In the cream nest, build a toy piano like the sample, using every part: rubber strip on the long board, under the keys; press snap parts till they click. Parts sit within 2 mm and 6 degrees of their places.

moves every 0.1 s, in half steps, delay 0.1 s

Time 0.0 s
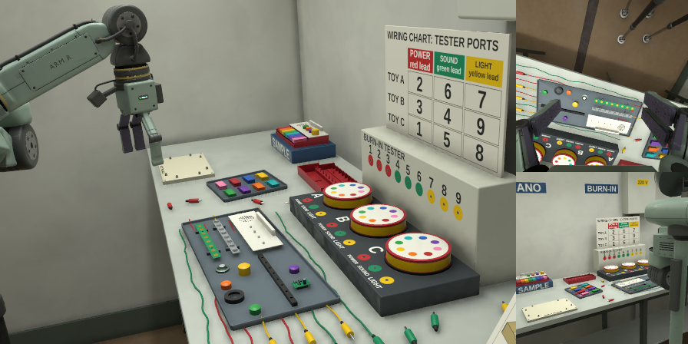C518 R442567495500600500447500585120e365542465

hold
R499494504e495486504
R499484512e491464511
R498480535501504498500e498464513
R497486565501506498500e514478512
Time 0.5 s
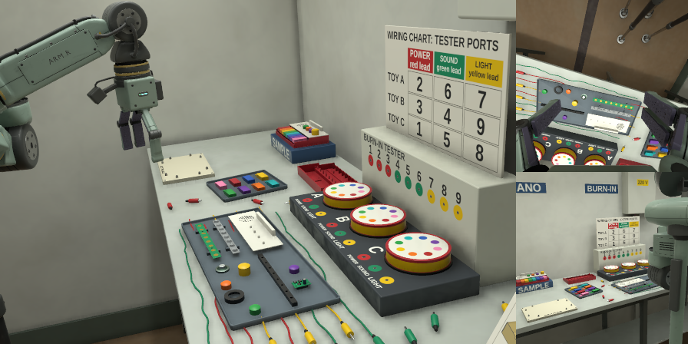C518 R441565498500600500448500585120e364537466

R498494597502508497500e528488512
R496498618502510497500e543490514
R495500629502512497500e555492518
R496500632502512497500e567494523
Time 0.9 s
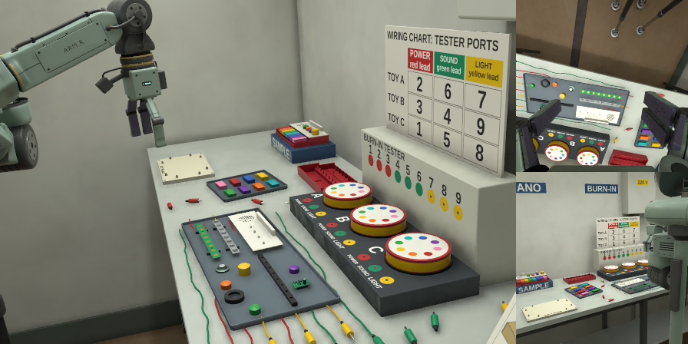C518 R441564520503600501454501589120e371535469

R497500638503512495500e574492530
R497500635505512496500e584496537
R495500636505512496500e586494543
R495500636503512495500e595494556
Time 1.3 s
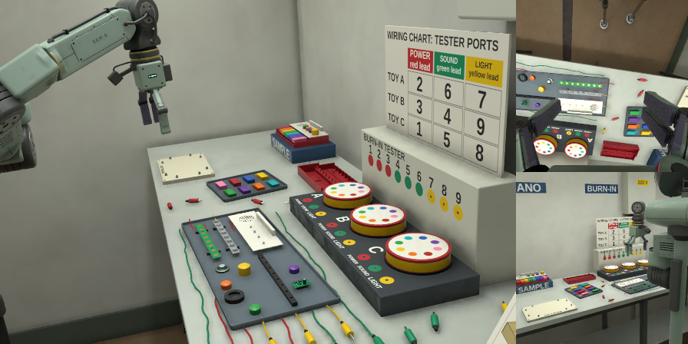C518 R440564549506600502462500593120e388533477

R496500632502512497500e595498563
R495500634502512497500e598498577
R497500620502512497500e579490577
R495500608503510495500e555476573
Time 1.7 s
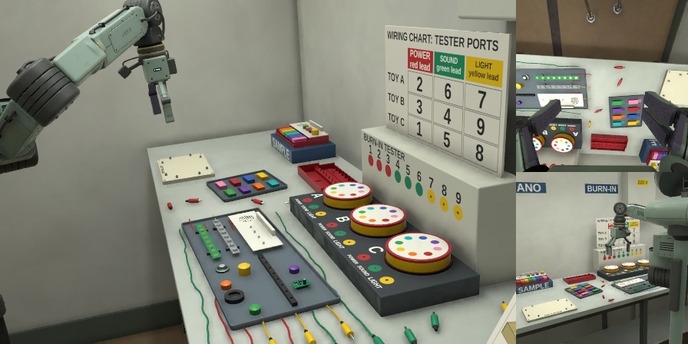C518 R439564578509600502472501596120e407531492

R498500578
R501500546503504499500
R502500518503502499500
hold
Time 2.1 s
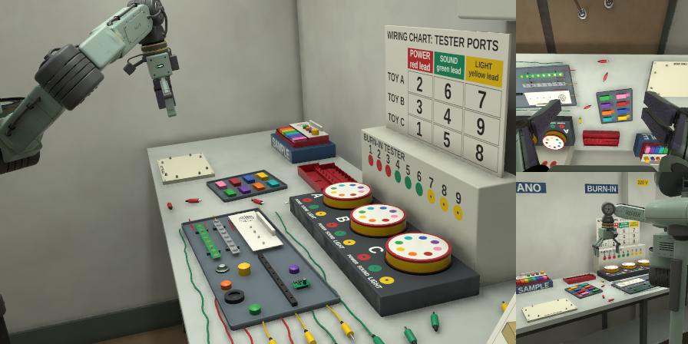C518 R438564586510599502474500597120e411527500

hold
hold
R500500500
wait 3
Re512514503
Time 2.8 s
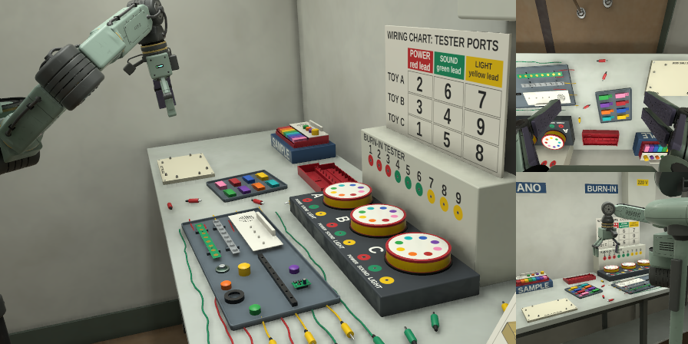C518 R438564586510599503474500597120e411528500

Re519526503
hold
hold
hold
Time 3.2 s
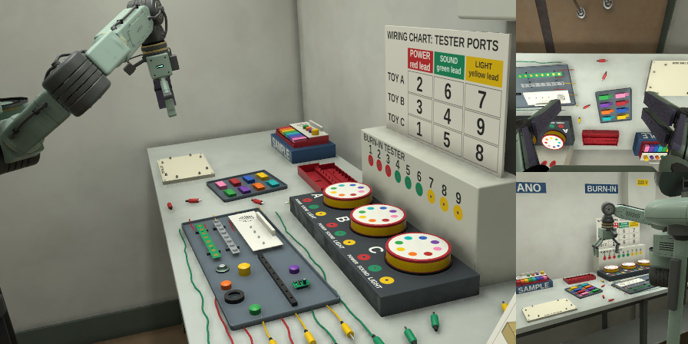C518 R438564586510599503474500597120e414531500

B502500497
B508500486
B518501470
B528501453
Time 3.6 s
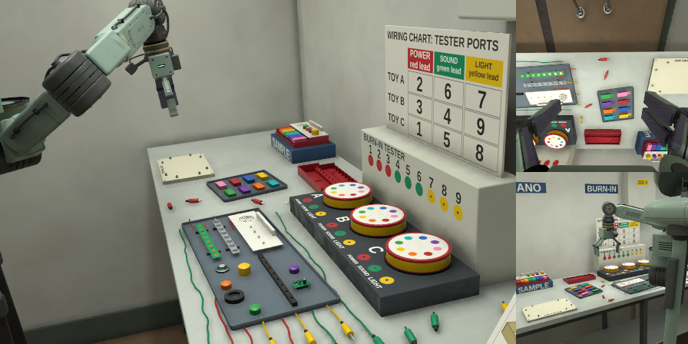C518 R443564583511599502478500598120e416531498

B536501441
B539500435
B538500437
B534500445
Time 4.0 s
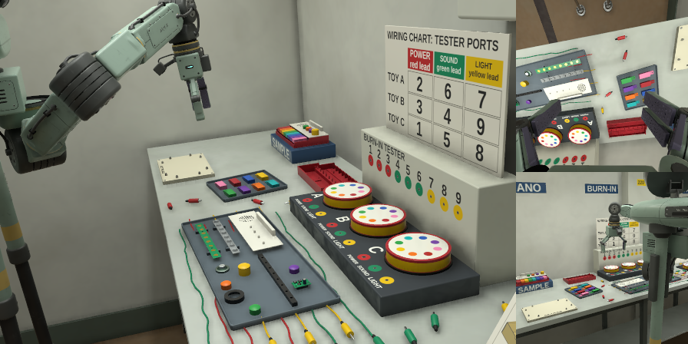C518 R466564564510599501495500600120e423531486

B526501457
B516501472
hold
hold
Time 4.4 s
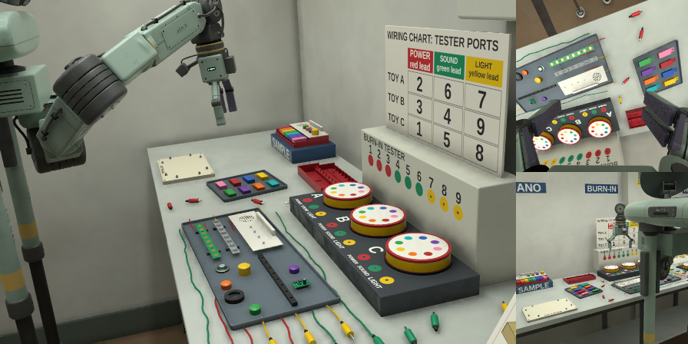C518 R476564554510599500504500600120e426531479

hold
hold
hold
hold
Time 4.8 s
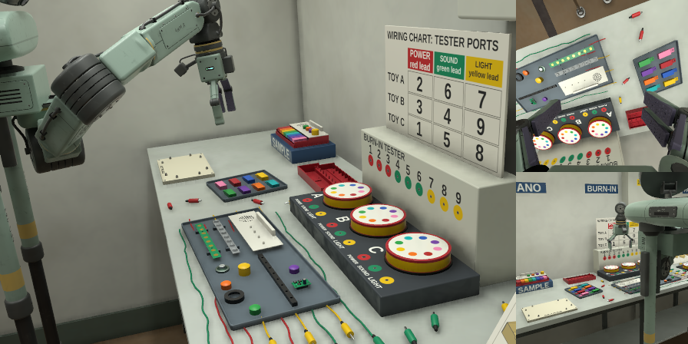C518 R475564554511599500504500600120e426531479

R501500503500494500500
R502500508500486500500
R503500521500464500500
R504500534500442500500
R507500543500424500500e546530521
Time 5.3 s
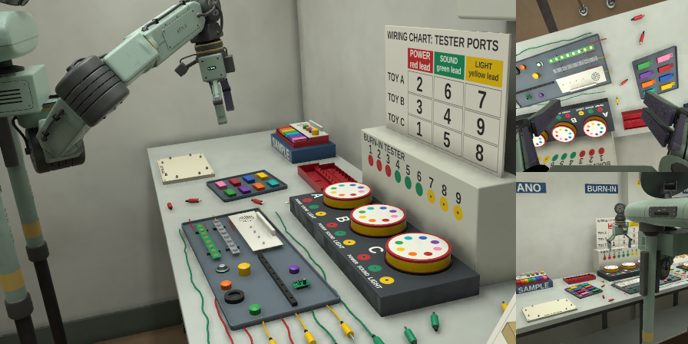C518 R475564557510599502486500599120e431534481

R508500549500412500500e552534527
R508500553501408498500e545524530
R507502555501406498500e535508531
R507500555501404498500e536506536
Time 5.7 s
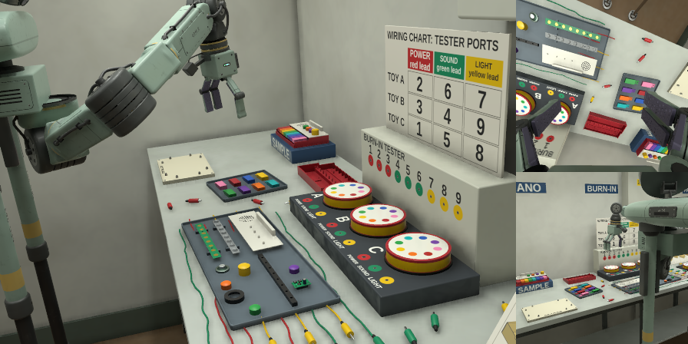C518 R477564567508599508430500572120e440539487

R506500552500408500500e530496537
R506500552500406500500e535504541
R506500552501406498500e539508546
R508500553501406498500e534500547
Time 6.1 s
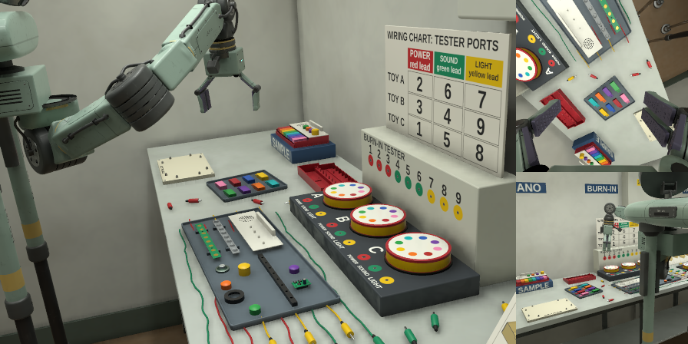C518 R478564578501599511401500513120e448540496

R508500553501406498500e533500551
R506500552500406500500e527490554
R506500552502406501500e529494558
R508500553503406499500e528494559
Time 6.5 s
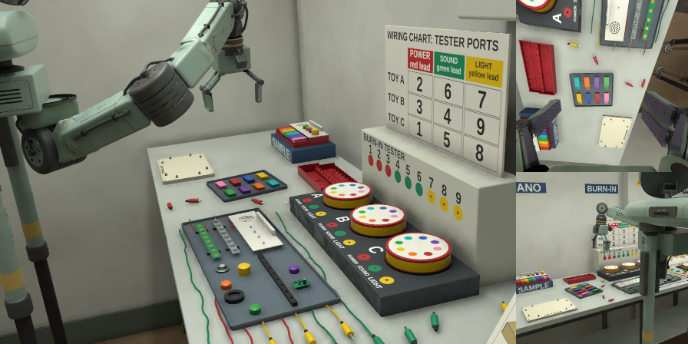C518 R480564589494599509415499447120e454538508

R506500552501406498500e524492562
R507502550501404498500e525496567
R506500552500406500500e519492568
R509500552500406500500e515488568
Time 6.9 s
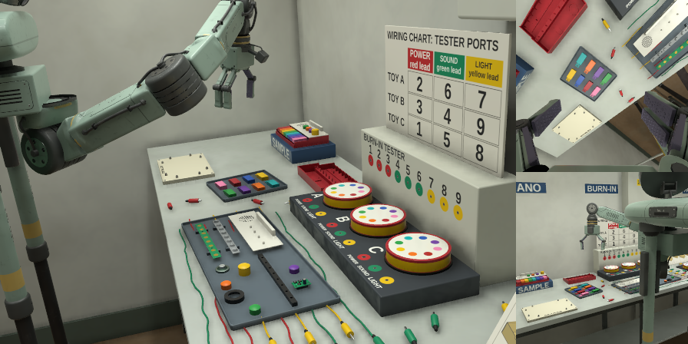C518 R481564601488599503474500403120e459537521

R508500553501404498500e515496570
R507500550501406498500e509488566
R507500550500408500500e504488565
R509498552500406500500e505494568
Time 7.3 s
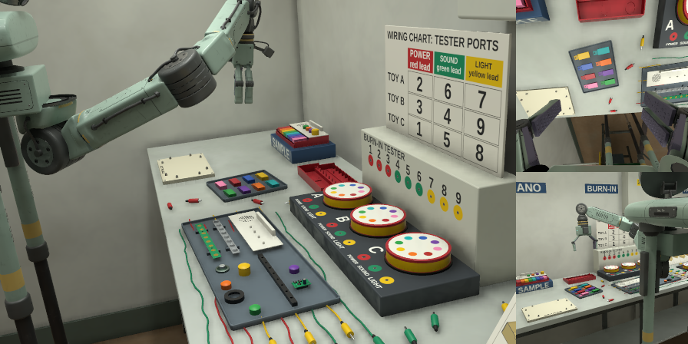C518 R483564612488599495541500409120e461535536

R508500553501406498500e504500565
R508502553501406498500e499494559
R507502550501408498500e497490555
R504502537501434498500e497494537
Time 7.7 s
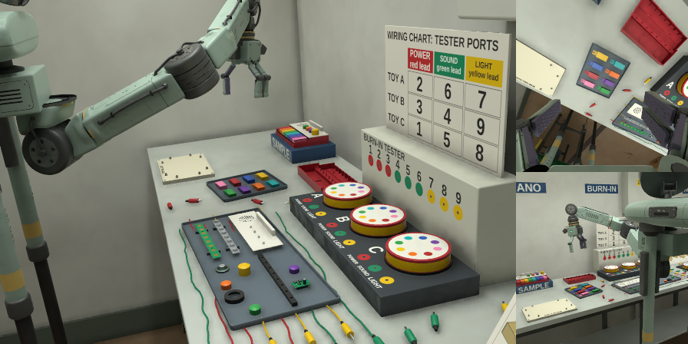C518 R484564623494599489589500454120e461534549

R501502517501468498500
hold
hold
hold
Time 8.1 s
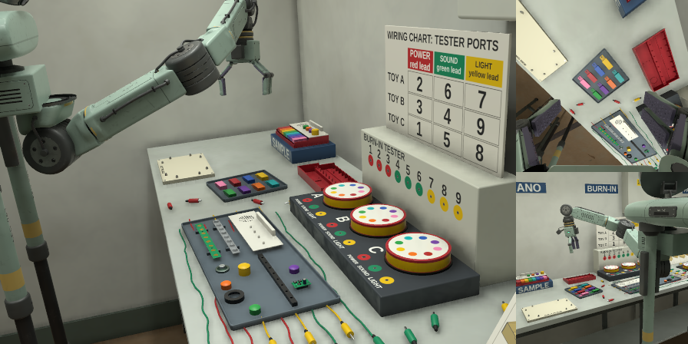C518 R484564625496599488594500467120e461534551

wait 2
R503500499
R506502502504504498500
R511504502508506496500
R513504502511508495500
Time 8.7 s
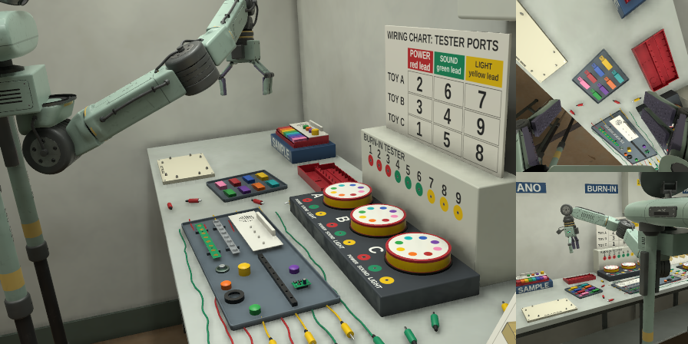C518 R485565625497599490594499466120e461535550

R517504504513510492500e498496474
R520504506517512489500e497492469
R524502507519514489500e497494464
R529500507524516489500e499498458
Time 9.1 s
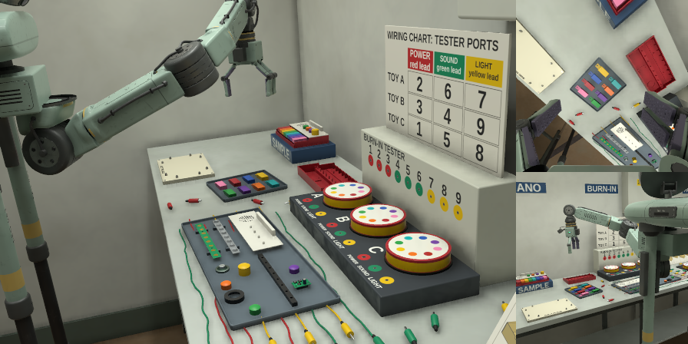C518 R489565626503600500591498458120e461534544

R532498507528518487500e497500450
R532496507532520485500e496500445
R533490508533520486500e493500442
R533484508536520486500e490498440
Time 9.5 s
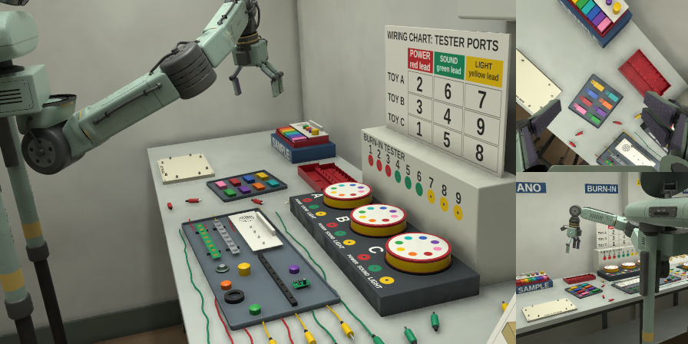C518 R495565628513597519584499446120e460534533

R534480506539520485500e485498432
R531474504543520483500e481498427
R528466502546520485500e476498424
R523458498549518487500e473500422
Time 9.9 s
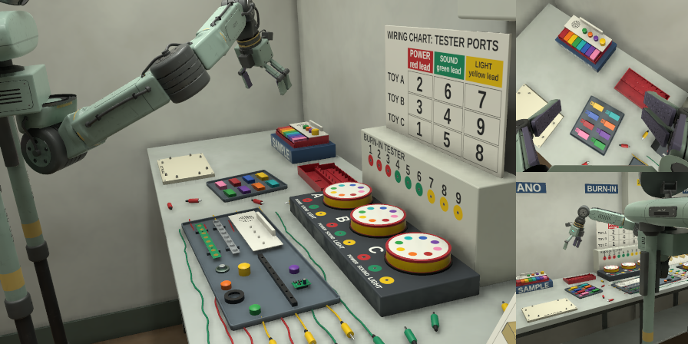C518 R502560629528587542576507436120e456533519

R515450496551516488500e468500421
R507444493552514487500e462500420
R499436490553512485500e457500421
R494424487554508481500e452498425
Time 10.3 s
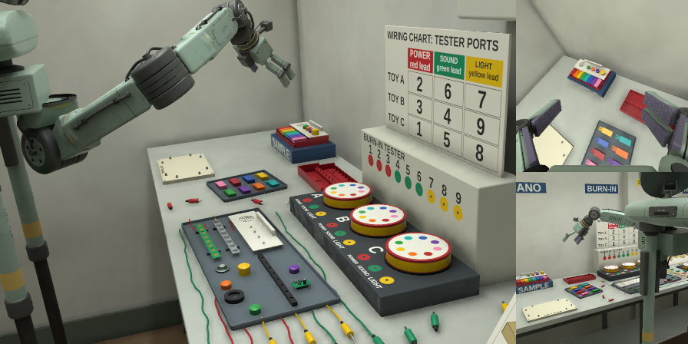C518 R505548628542560568570526433120e449532503

R493412488556504477500e453500433
R496406502555500472500e471510454
R497408522553494471500e494522477
R491418535547486473500e512528496
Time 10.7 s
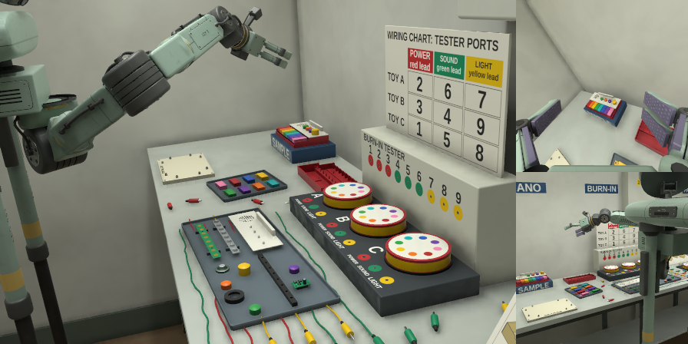C518 R504529628550522584575537445120e443534493

R476428537543478476500e518530502
R456436533537472477500e518532502
R440452532532466478500e519534503
R436472539527460482500
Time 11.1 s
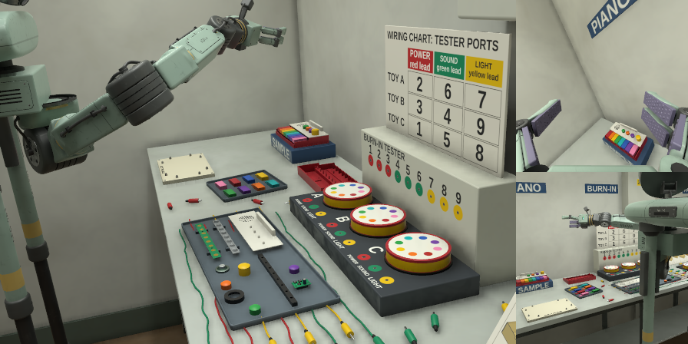C518 R497517634538495592587536467120e445538494

R439494551519458489500e539542528
R439500555512454493500e540532541
R422504552502446497500e533514544
R408516540489442498500e525502541
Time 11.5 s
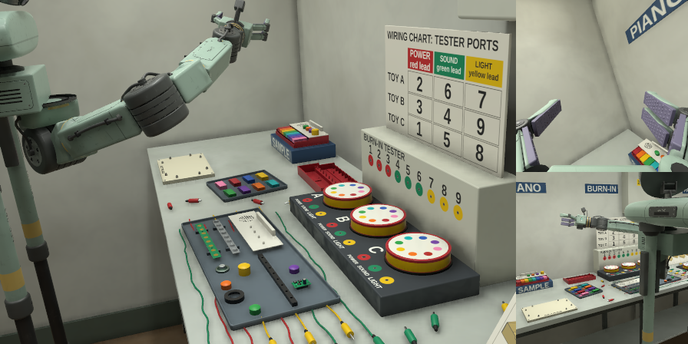C518 R484515644506481598595531500120e453544501

R406538529477444499500e519494537
R418562518464450500500e516490537
R431584509451454501500e515488539
R453598498442466500500e514492536
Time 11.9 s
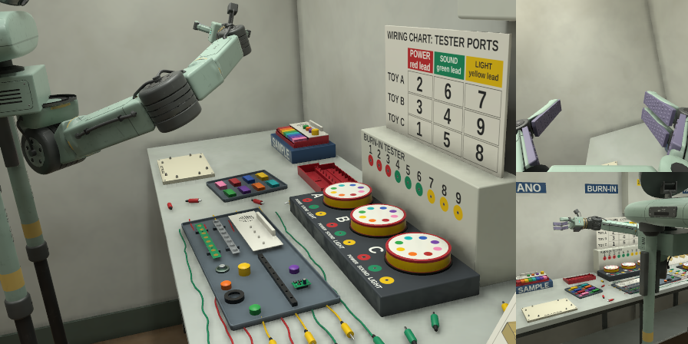C518 R464527649465504594588536531120e456543508

R471610486435474500500e513490538
R492614476429486498500e510486536
R509612468427496497500e508486534
R527604460427504494500e508488534
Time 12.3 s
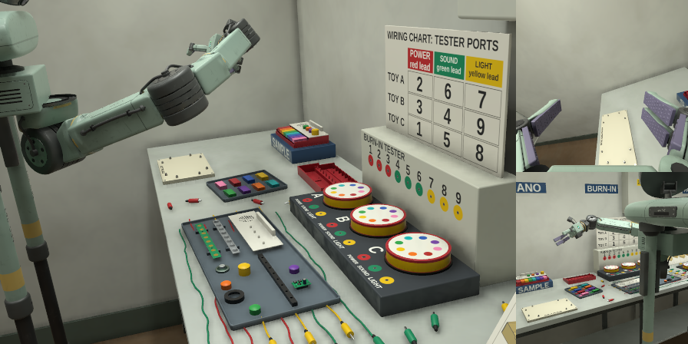C518 R461550645455545577585549521120e459542515

R541598453427512494500e508488534
R552584448431520492500e507488533
R557572444435526490500e506490531
R559558443438530488500e504490529
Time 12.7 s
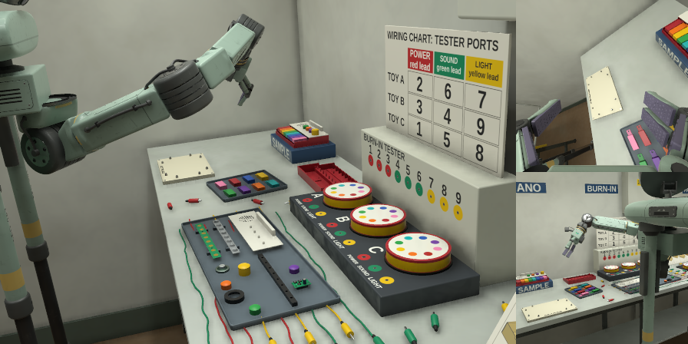C518 R470566636464576554587548490120e460540521

R559544443445532485500e504490527
R558532445451534484500e503492524
R556522446455534484500e502492523
R549516451461532486500e501492520
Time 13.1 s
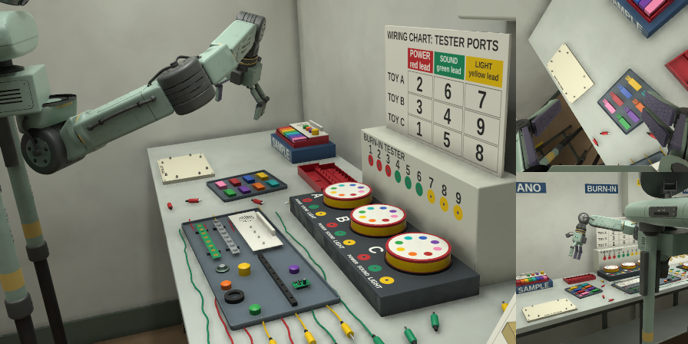C518 R483576623484595525583527451120e461539526

R543510457467530485500e501492517
R538504461471526486500e502494516
R529500467476522489500e501496513
R522498474482518491500e501496510
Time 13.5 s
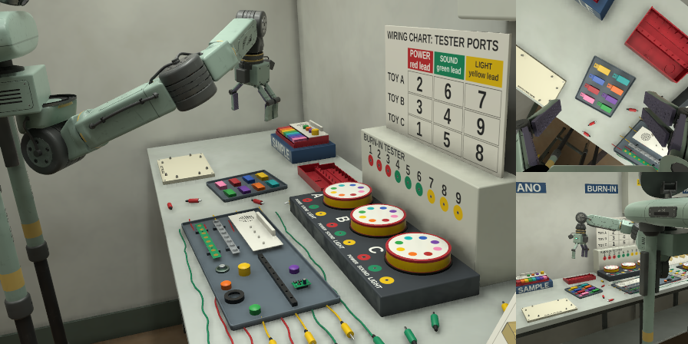C518 R491577614496600507573508432120e461538529

R517498482488514492500e500498507
R511498488492510494500e499498504
R506500494
hold
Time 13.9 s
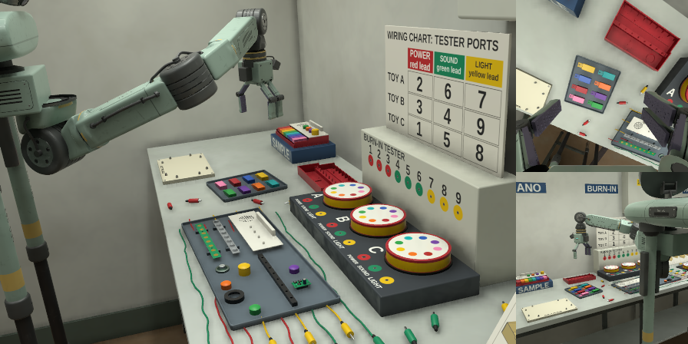C518 R494576611500600500567500426120e461538530

hold
hold
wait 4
R503500499500506500460
R510500499500516500460
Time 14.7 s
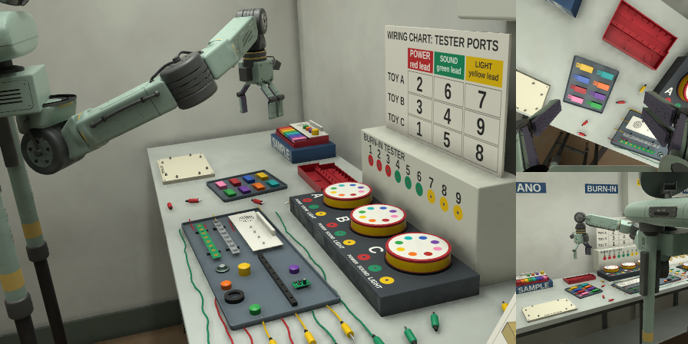C518 R494577611500600500566500425120e461538530

R527500499500536500460
R543502497500556500460
R558510496500576500460
R568520495500588500460
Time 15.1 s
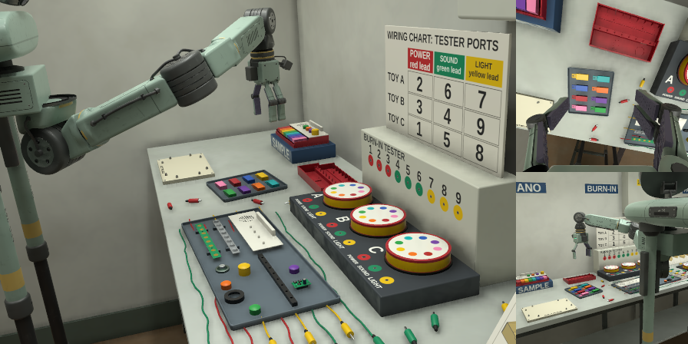C518 R502577611500600500534500406092e461537533

R571540495498594499460
R572556493499594497460
R571564495499592497460
R574566494501594498461
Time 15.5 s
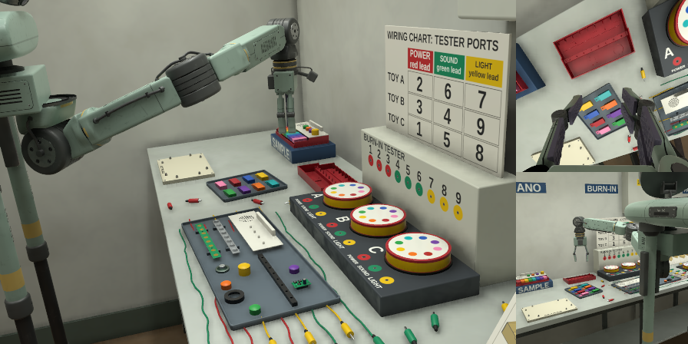C518 R517587610500600500468499405055e463540539

R573566496501594498500
R573566496499594497500
R568564495499590497500
R564566495499584497500
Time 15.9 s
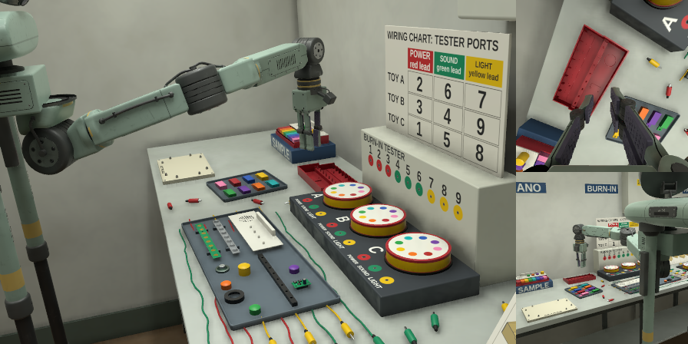C518 R533602608500600500412500452025e466548548

R548568496501564498500
R530564498500538500500
R516548498499518497500
R506530502499506497500
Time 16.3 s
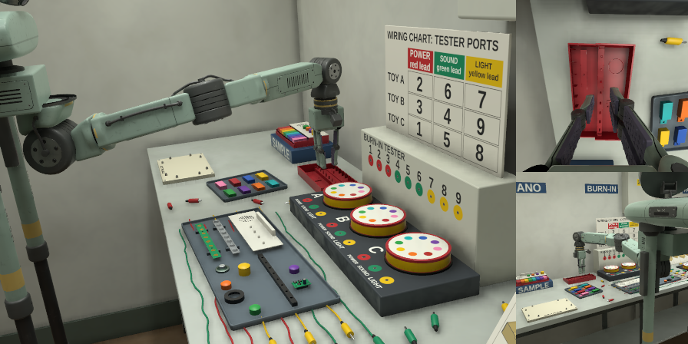C518 R539614608500600500403500476025e467555554

R500516500
hold
R500500500500500500500
hold
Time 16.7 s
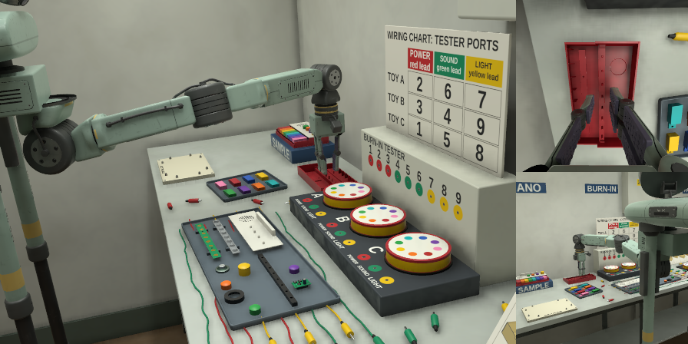C518 R539615608500600500403500476025e467556554

hold
hold
R499514502
R499526504
R499534504
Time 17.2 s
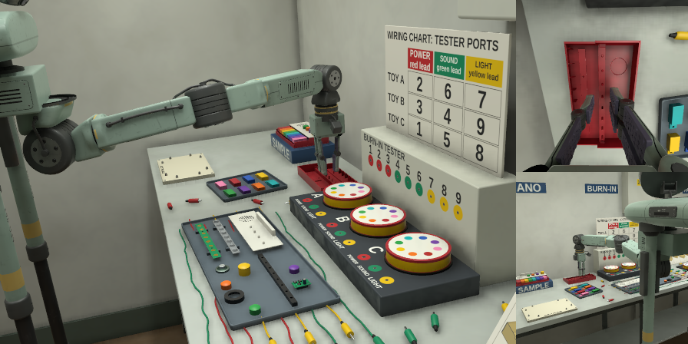C518 R539618608500600500403500476025e467557554

R499532502
R500526500
R501516498
R500506500
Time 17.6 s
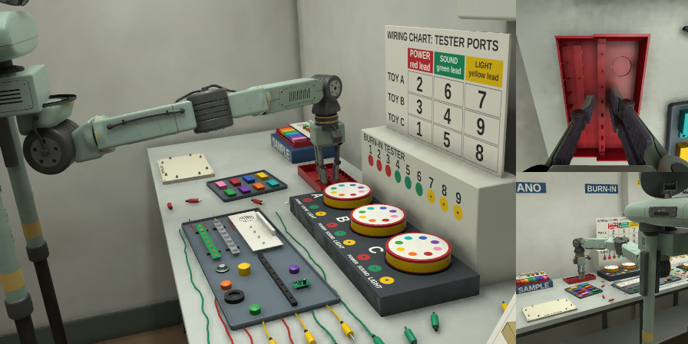C518 R539623609500600500403500476025e468560553

hold
hold
R500500500500500500475
hold
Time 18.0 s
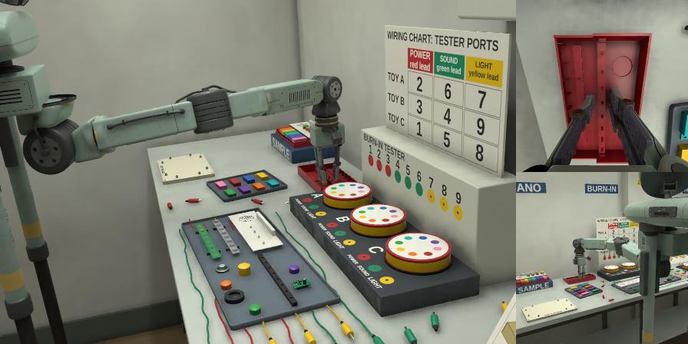C518 R539623609500600500403500476022e468560553

hold
hold
hold
hold
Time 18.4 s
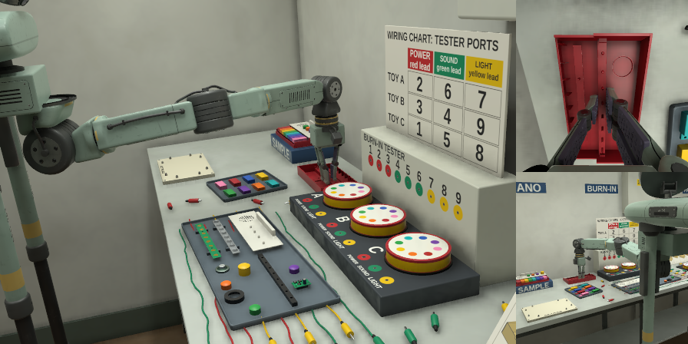C518 R539623609500600500403500476012e468560553

hold
hold
hold
hold
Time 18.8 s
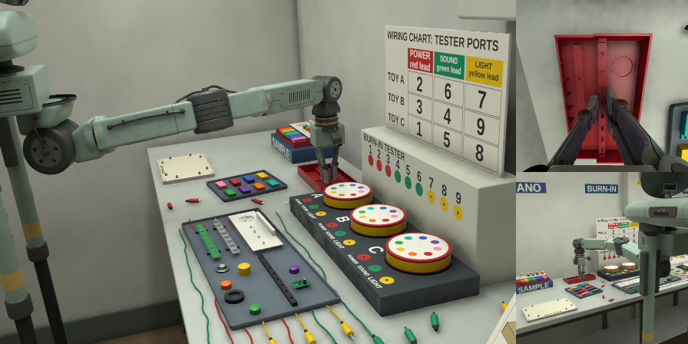C518 R539623609500600500403500476011e468560553

R500482500
R500464500
R500448500
R500450500
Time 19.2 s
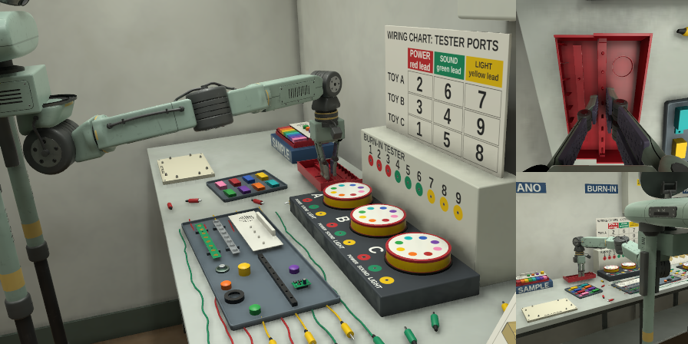C518 R539617609500600500403500476011e467557554

R500466500
hold
hold
hold
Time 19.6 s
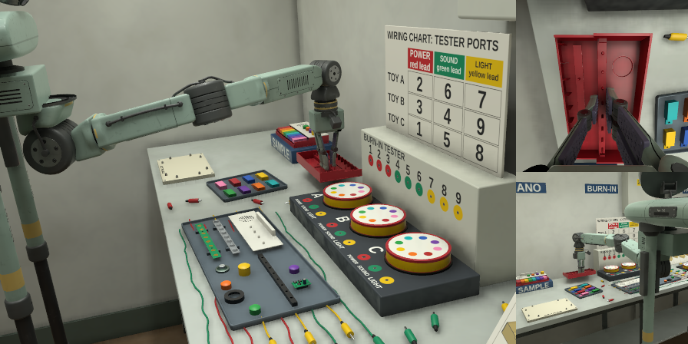C518 R539613609500600500403500476011e467555554

hold
R494498506500494500500
R483498511500484500500
R456498526500464500500
R429498542502442501500
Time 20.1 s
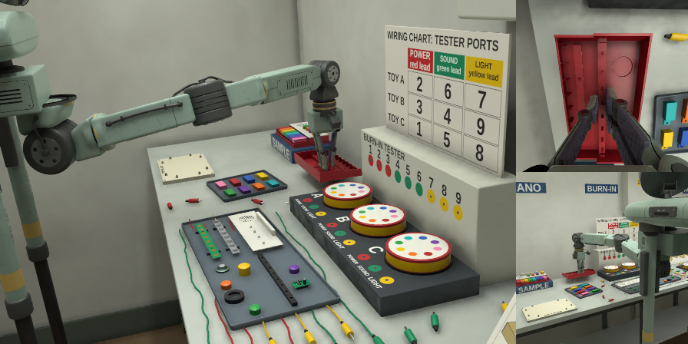C518 R537613610500600499405500468011e467554552

R407498556502422501500
R393498563502410501500
R387500569499404502500
R389500565499406502500
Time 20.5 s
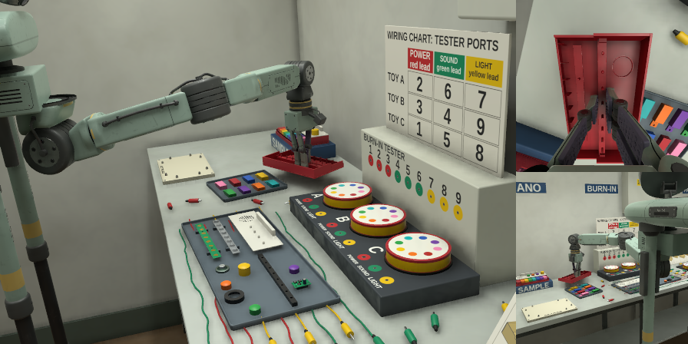C518 R517613622501600500437501423011e467551546

R386500570501402503500
R388498567501406503500
R389498565499406502500e501508532
R387498569500404500500
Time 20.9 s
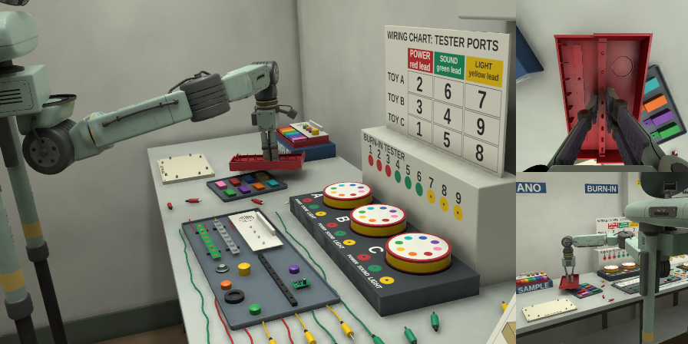C518 R490613638500600500510500400011e466551551

R391500566502406501500
R391500566501406503500
R388500567499406502500
R387500569500406500500
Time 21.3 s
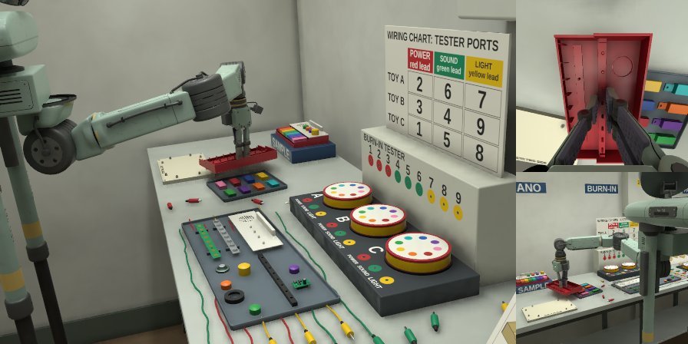C518 R471613650500600500564500423011e465552561

R387498569500404500500
R391500566502406501500
R392502565501408503500
R396506563501414503500
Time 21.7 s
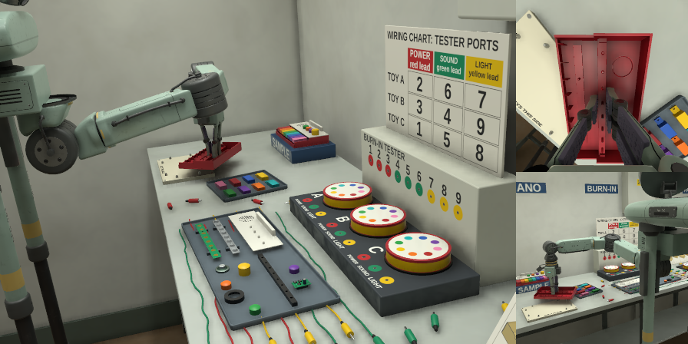C518 R448613663500600500598500480011e462554576

R416510550500430500500
R447514532501454498500
R472514517502474501500
R488510507
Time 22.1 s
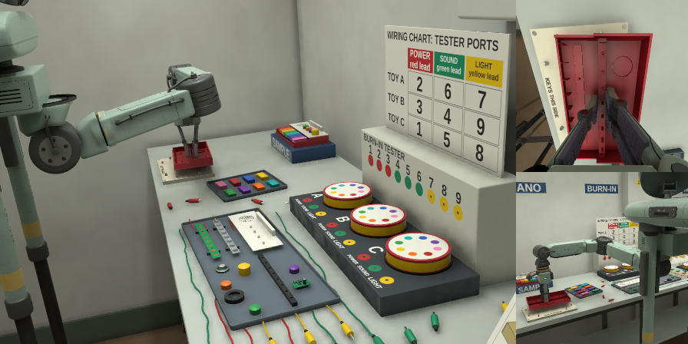C518 R432616673500600500597500526011e458556586

hold
hold
hold
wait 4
R491500496
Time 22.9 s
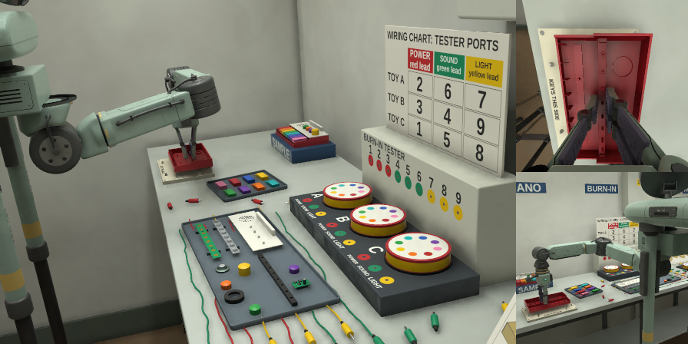C518 R432616673499600500596500526011e458557586

R480500494
R477500492
R480500494
R489504495
